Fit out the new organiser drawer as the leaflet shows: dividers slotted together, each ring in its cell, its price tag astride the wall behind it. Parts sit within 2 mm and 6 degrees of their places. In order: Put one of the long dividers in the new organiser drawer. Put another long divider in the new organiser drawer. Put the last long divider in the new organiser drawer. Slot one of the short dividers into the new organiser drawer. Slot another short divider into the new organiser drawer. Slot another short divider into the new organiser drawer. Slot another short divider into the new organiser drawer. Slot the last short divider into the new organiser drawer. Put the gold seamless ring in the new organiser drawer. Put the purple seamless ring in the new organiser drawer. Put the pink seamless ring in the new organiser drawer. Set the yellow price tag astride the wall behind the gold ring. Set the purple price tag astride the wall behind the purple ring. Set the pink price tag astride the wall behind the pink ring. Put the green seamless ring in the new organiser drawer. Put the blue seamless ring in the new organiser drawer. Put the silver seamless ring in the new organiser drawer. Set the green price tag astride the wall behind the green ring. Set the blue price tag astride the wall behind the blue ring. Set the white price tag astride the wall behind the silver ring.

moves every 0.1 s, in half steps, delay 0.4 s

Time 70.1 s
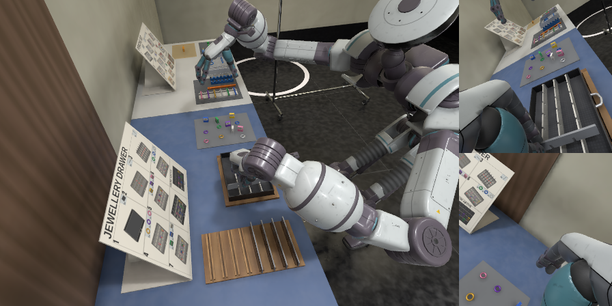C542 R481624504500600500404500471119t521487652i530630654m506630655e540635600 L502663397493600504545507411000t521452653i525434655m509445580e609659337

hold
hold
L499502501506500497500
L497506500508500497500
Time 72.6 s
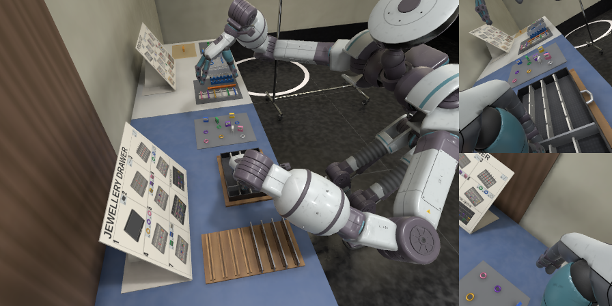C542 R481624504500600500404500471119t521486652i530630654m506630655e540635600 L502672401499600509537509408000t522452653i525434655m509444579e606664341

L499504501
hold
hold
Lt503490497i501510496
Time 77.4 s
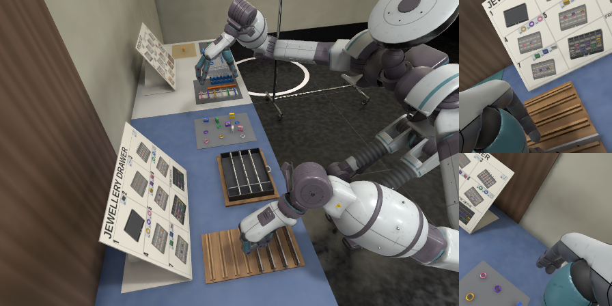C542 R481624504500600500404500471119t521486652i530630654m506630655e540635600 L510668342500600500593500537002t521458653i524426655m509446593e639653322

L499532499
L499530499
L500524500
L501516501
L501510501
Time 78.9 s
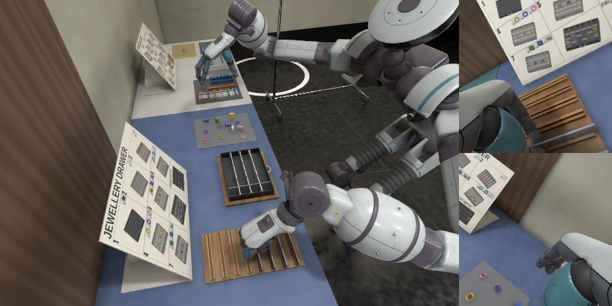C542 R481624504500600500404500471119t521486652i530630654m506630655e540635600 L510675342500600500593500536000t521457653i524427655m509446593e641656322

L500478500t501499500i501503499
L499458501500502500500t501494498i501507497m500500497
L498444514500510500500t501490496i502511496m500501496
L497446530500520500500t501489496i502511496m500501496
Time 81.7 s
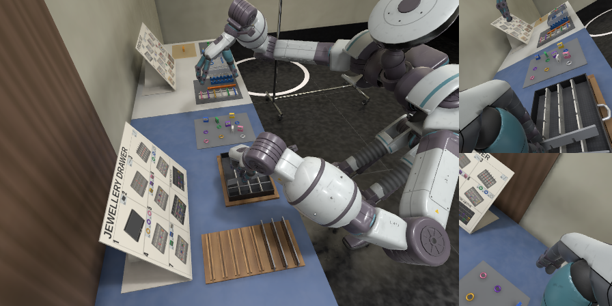C542 R481624504500600500404500471119t521486652i530630654m506630655e540635600 L501663403494600505551508414000t521452653i525435655m509445579e608660338

hold
L500500500
hold
L500504500501500499500
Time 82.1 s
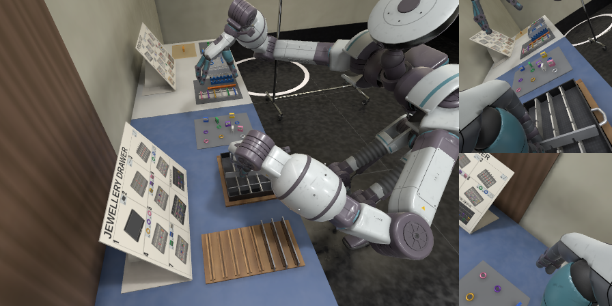C542 R481624504500600500404500471119t521486652i530630654m506630655e540635600 L500666410494600506536508407000t521452653i525435655m509445579e602662343

L499506501504498493500
L499510501505498491500
L500510500
L501510499
L503508500
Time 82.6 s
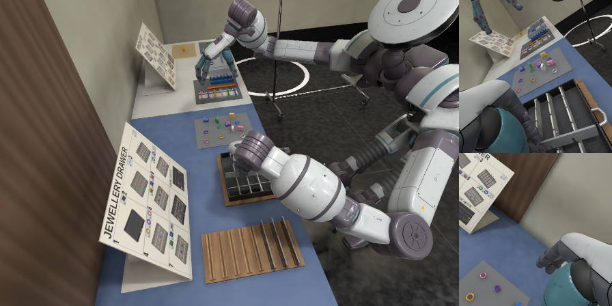C542 R481624504500600500404500471119t521486652i530630654m506630655e540635600 L500666410495600507536509407000t521452653i525435655m509445579e602662343

L504508501
L503510500501500496500
L500512500501500493500
L496516499501500493500
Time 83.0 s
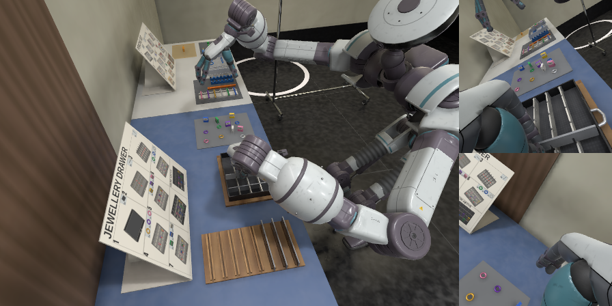C542 R481624504500600500404500471119t521487652i530630654m506630655e540635600 L500668410498600509537509408000t521452653i525435655m509445579e602663344

L497516500
L499512499e501498499
L500508500
L500506500t503489496i502511496m500499500
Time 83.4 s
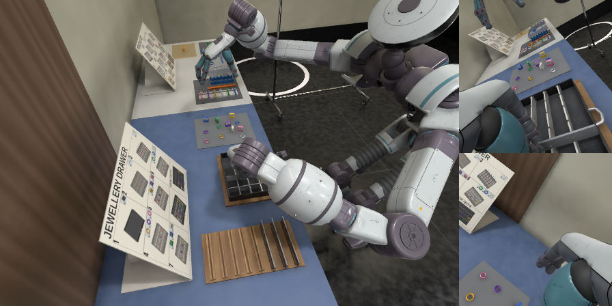C542 R481624504500600500404500471119t521486652i530630654m506630655e540635600 L501670410501600510538509408000t521452653i525434655m509445579e602664344

hold
hold
hold
hold
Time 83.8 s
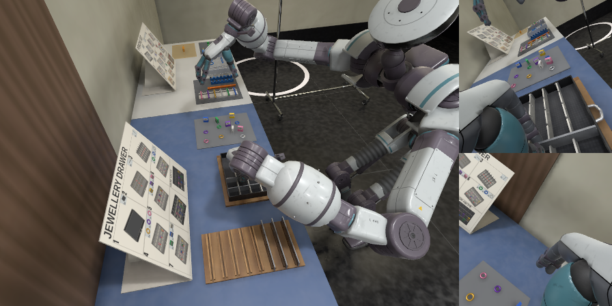C542 R481624504500600500404500471119t521486652i530630654m506630655e540635600 L501672410502599510538508408000t521452653i525434655m509445579e602664344

L500506500
L500514500
L500514500
L500508500
L500502500
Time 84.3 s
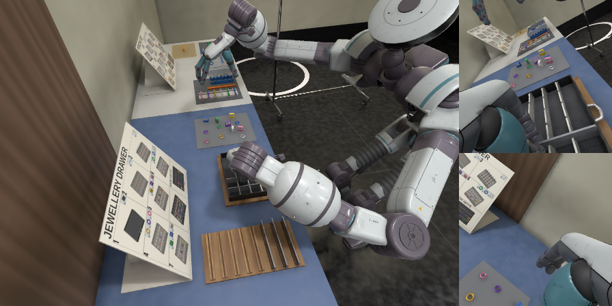C542 R481624504500600500404500471119t521486652i530630654m506630655e540635600 L501673410502599510538509408000t522452652i525435655m509444579e602664344

L500502500
hold
hold
Lt501494498i501505498
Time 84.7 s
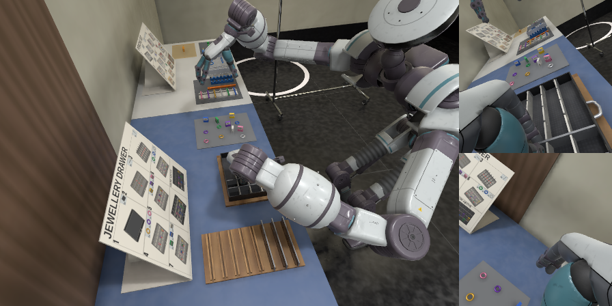C542 R481624504500600500404500471119t521486652i530630654m506630655e540635600 L501675410502599510538509408000t522452652i525435655m509444579e603665344

Lt500501500i500501500
Li500499500
hold
Lt500501500i500499500
Li500499500
Lt500504500i499496500
hold
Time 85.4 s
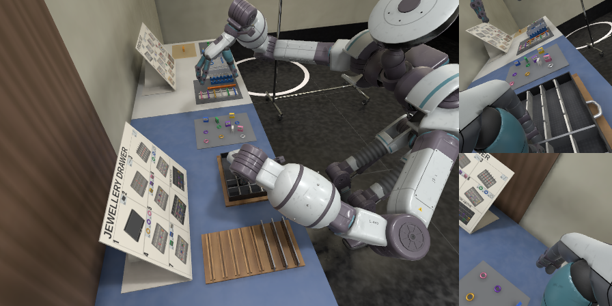C542 R481624504500600500404500471119t521486652i530630654m506630655e540635600 L501675410502599510538509408000t521454653i525434655m509444579e603665344

Li499496500m500501503
Li499496500m500500502
L500488497t500499500i500497500m500501508
L503466494500496500500t500500501m500501505
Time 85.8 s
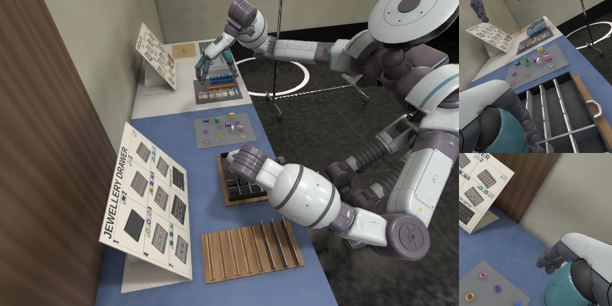C542 R481624504500600500404500471119t521486652i530630654m506630655e540635600 L501675410502599510538508408000t521456653i525432655m509444579e603665344

L506454481499486499500i500499500m500503506
L511464461499474499500m500502505
L513482447499466499500
L513494441499462499500
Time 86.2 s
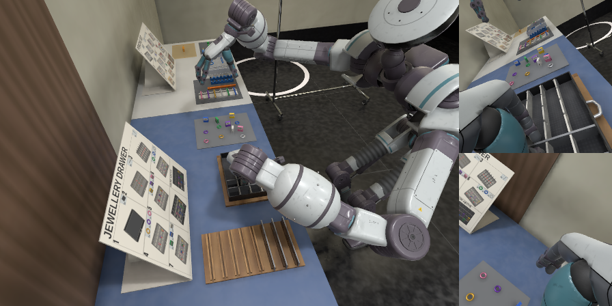C542 R481624504500600500404500471119t521486652i530630654m506630655e540635600 L501675410502599510538508408002t521458653i524427655m509445583e603665344

L514498443499460499500m500499502
L514500443497460500500e558488461
L516500441497462500500m500499502e556484462
L516500441497462497500m500499501
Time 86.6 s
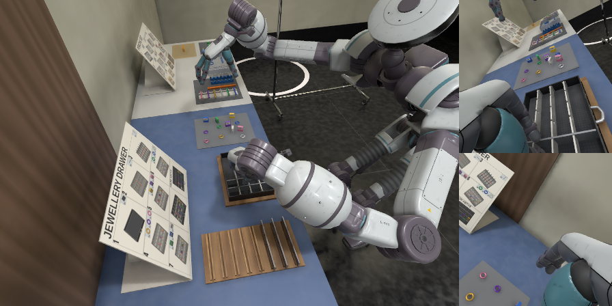C542 R481624504500600500404500471119t521486652i530630654m506630655e540635600 L502668403501600509551507415001t521458654i524426655m509448590e607662339

L516500441499462499500
L516500441497460500500
L516500441497460500500
L516500441497462497500
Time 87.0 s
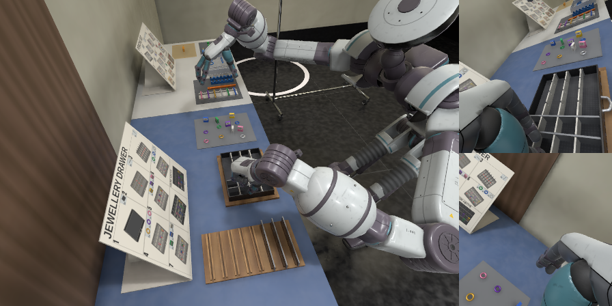C542 R481624504500600500404500471119t521486652i530630654m506630655e540635600 L505667391500600508573505432002t521458654i524426655m509447592e619660332

L514500443497462497500
L514500443496462499500
L513500441497460500500
L513500441497460500500
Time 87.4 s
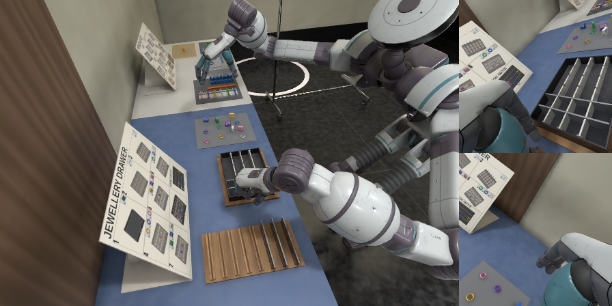C542 R481624504500600500404500471119t521486652i530630654m506630655e540635600 L509667380499600506589504454002t521458654i524426655m509446593e629658327

L513500441499462499500e532482486
L513500441497462497500
L514500440496462499500
L514500443496460499500
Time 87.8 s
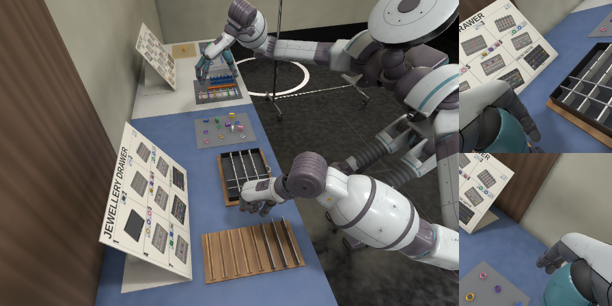C542 R481624504500600500404500471119t521486652i530630654m506630655e540635600 L512667368499600504598502480002t521458654i524426655m509446593e637656323

L513500444496462499500
L512500449497464497500
L511500458497472497500
L509500470499478499500
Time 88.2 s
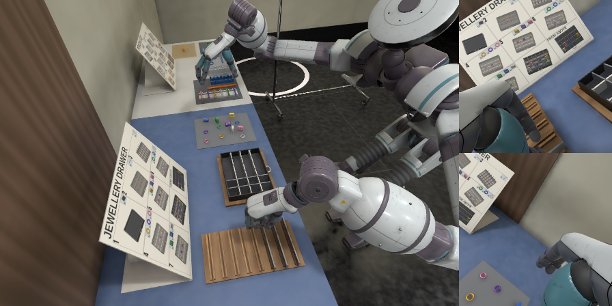C542 R481624504500600500404500471119t521487652i530630654m506630655e540635600 L515667356499600503600501507002t521458654i524426655m509446593e643653321

L505500483497488500500
L502502491497494500500
hold
hold
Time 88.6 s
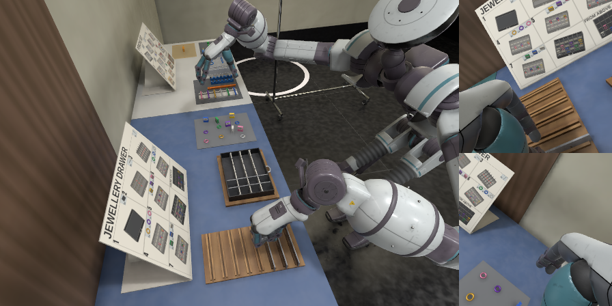C542 R481624504500600500404500471119t521486652i530630654m506630655e540635600 L517667345500600501595500531002t521458654i524426655m509446593e646651320

hold
L500512500
L501524501
L501532501
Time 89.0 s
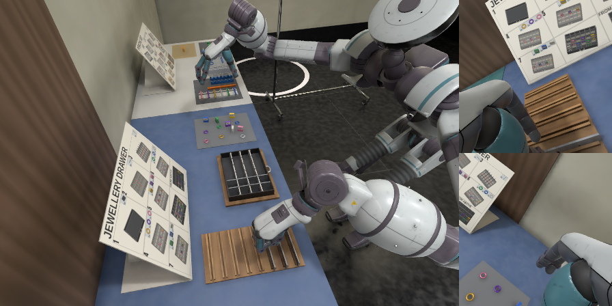C542 R481624504500600500404500471119t521486652i530630654m506630655e540635600 L518668343500600500593500537002t521458654i524426655m509446593e647651320

L500530500
L500524500
L500518500
L501510499
hold
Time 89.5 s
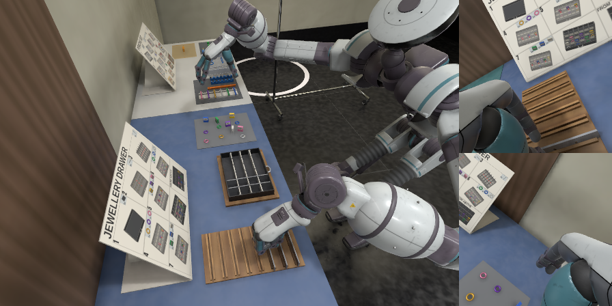C542 R481624504500600500404500471119t521486652i530630654m506630655e540635600 L518671343500600500593500537002t521458654i524426655m509446593e648652320

hold
hold
Lt500497500i500502500
Lt500494500i500505500
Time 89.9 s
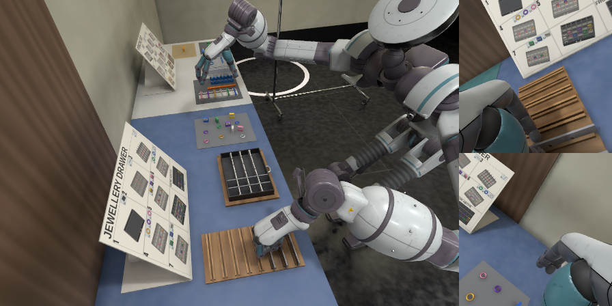C542 R481624504500600500404500471119t521486652i530630654m506630655e540635600 L518675343500600500593500536002t521458654i524426655m509446593e649654320

Lt500494500
Lt500494500i501505500
L500498500t500495500i501505500
L500478500t500497499i500503499e493488499
L497458503500502500500t501493497i501507497m500500497e489482498
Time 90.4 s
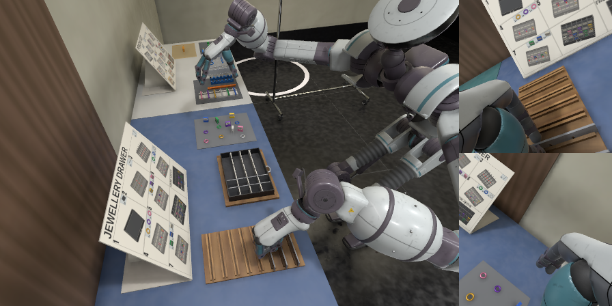C542 R481624504500600500404500471119t521486652i530630654m506630655e540635600 L518675343500600500593500536000t521454654i524429655m509446593e649654320

L496442516500510500500t502489495i502511495m500501496
L493444534501520501500t501488496m500500496
L488460551501530501500m500500496
L484480562501538501500m500500496
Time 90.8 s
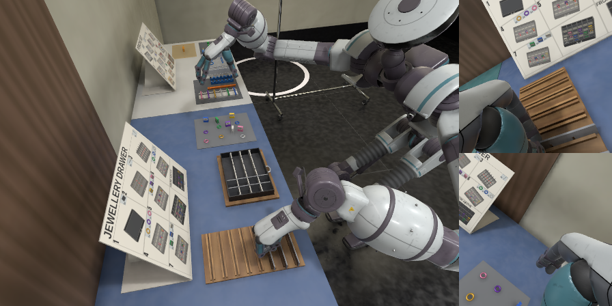C542 R481624504500600500404500471119t521486652i530630654m506630655e540635600 L518673343500600500593500536000t521451654i524432655m509446592e648653320

L483496569501540501500m500500496
L483500569501540501500m500500496
L483500572503540503500
L483500569503542503500m500500496e475508510
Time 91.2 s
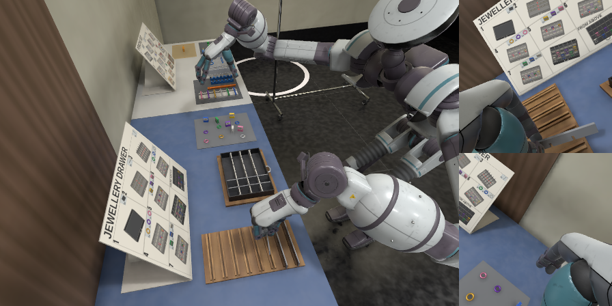C542 R481624504500600500404500471119t521486652i530630654m506630655e540635600 L516663350499600500598501521000t521450653i525432654m509446587e644650320

L483500569502542504500
L485500567501540501500
L483502569501540501500m500498498
L482502567503540503500
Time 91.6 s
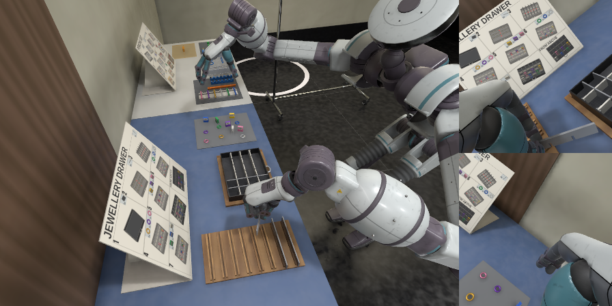C542 R481624504500600500404500471119t521487652i530630654m506630655e540635600 L513663364498600501600502493000t521450653i525432654m509446582e638653322

L483502569503542503500
L485500567501542501500
L485500567501540501500
L483500569501540501500
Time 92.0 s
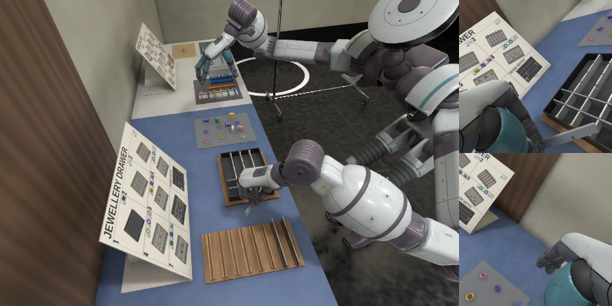C542 R481624504500600500404500471119t521486652i530630654m506630655e540635600 L509663378497600502594504465000t521450653i525432654m509445579e631655325

L483500569503540503500
L483500569503540503500e446504532
L483500569501540501500
L483500569500540503500
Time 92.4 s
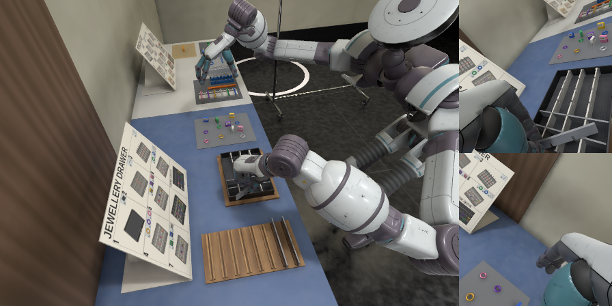C542 R481624504500600500404500471119t521487652i530630654m506630655e540635600 L506663392496600504580505440000t521450653i525432654m509444578e621658330

L485502570500540503500
L486504566501538501500
L488510549501530501500
L493518531501520501500
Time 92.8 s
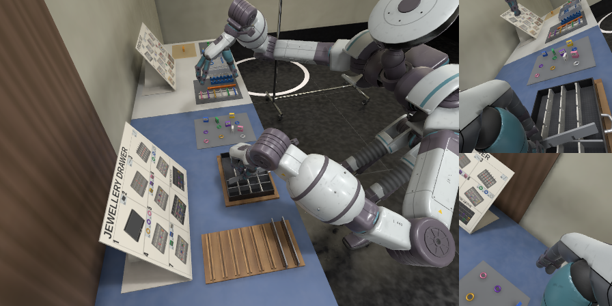C542 R481624504500600500404500471119t521486652i530630654m506630655e540635600 L502663406496600506560507420000t521450653i525432654m509444578e610659336

L496514513
L499506504
L500500500500500500500t502489496
hold
